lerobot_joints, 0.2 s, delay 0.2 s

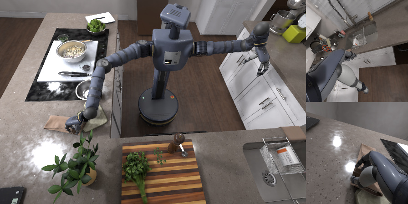R joints 101 53 -123 50 61 -71 120, 617 -686 45, 31 -21 -93, -31 -94 12, 18, tips 15 24 124, 15 70 125, 7 43 74, -10 41 66, -21 39 59. L joints 148 79 -93 108 87 -114 47, 380 440 345, 0 0 -100, -91 -42 0, 96, tips 15 12 123, 21 -106 124, 4 -106 125, -13 -107 122, -28 -104 102. Torso joints 656. Camera 984 -281 965, -52 11 -85, 9 99 7
{"right_j1.pos": 101.4, "right_j2.pos": 53.4, "right_j3.pos": -123.2, "right_j4.pos": 49.6, "right_j5.pos": 61.4, "right_j6.pos": -71.5, "right_j7.pos": 120.2, "right_grip.pos": 19, "right_thumb_x.pos": 15.1, "right_thumb_y.pos": 24.0, "right_thumb_z.pos": 124.3, "right_index_x.pos": 15.3, "right_index_y.pos": 70.1, "right_index_z.pos": 125.3, "right_middle_x.pos": 6.6, "right_middle_y.pos": 43.5, "right_middle_z.pos": 74.4, "right_ring_x.pos": -9.6, "right_ring_y.pos": 40.6, "right_ring_z.pos": 65.8, "right_little_x.pos": -21.1, "right_little_y.pos": 38.5, "right_little_z.pos": 59.4, "left_j1.pos": 147.6, "left_j2.pos": 78.8, "left_j3.pos": -93.0, "left_j4.pos": 108.2, "left_j5.pos": 87.2, "left_j6.pos": -114.5, "left_j7.pos": 46.6, "left_grip.pos": 100, "left_thumb_x.pos": 15.0, "left_thumb_y.pos": 12.0, "left_thumb_z.pos": 123.1, "left_index_x.pos": 21.1, "left_index_y.pos": -105.7, "left_index_z.pos": 124.2, "left_middle_x.pos": 4.0, "left_middle_y.pos": -106.2, "left_middle_z.pos": 125.3, "left_ring_x.pos": -12.5, "left_ring_y.pos": -106.9, "left_ring_z.pos": 121.5, "left_little_x.pos": -28.1, "left_little_y.pos": -104.4, "left_little_z.pos": 102.2, "t1.pos": 656.4}

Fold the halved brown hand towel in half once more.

{"right_j1.pos": 105.7, "right_j2.pos": 57.4, "right_j3.pos": -121.5, "right_j4.pos": 54.2, "right_j5.pos": 62.2, "right_j6.pos": -74.3, "right_j7.pos": 117.8, "right_grip.pos": 19, "right_thumb_x.pos": 15.2, "right_thumb_y.pos": 23.6, "right_thumb_z.pos": 124.4, "right_index_x.pos": 15.2, "right_index_y.pos": 70.3, "right_index_z.pos": 125.2, "right_middle_x.pos": 6.6, "right_middle_y.pos": 43.5, "right_middle_z.pos": 74.5, "right_ring_x.pos": -9.7, "right_ring_y.pos": 40.2, "right_ring_z.pos": 65.3, "right_little_x.pos": -21.4, "right_little_y.pos": 39.4, "right_little_z.pos": 58.6, "left_j1.pos": 147.6, "left_j2.pos": 78.7, "left_j3.pos": -93.1, "left_j4.pos": 108.2, "left_j5.pos": 87.1, "left_j6.pos": -114.4, "left_j7.pos": 46.5, "left_grip.pos": 100, "left_thumb_x.pos": 15.0, "left_thumb_y.pos": 12.0, "left_thumb_z.pos": 123.1, "left_index_x.pos": 21.1, "left_index_y.pos": -105.6, "left_index_z.pos": 124.2, "left_middle_x.pos": 4.0, "left_middle_y.pos": -106.2, "left_middle_z.pos": 125.3, "left_ring_x.pos": -12.6, "left_ring_y.pos": -106.9, "left_ring_z.pos": 121.5, "left_little_x.pos": -28.2, "left_little_y.pos": -104.4, "left_little_z.pos": 102.2, "t1.pos": 656.4}
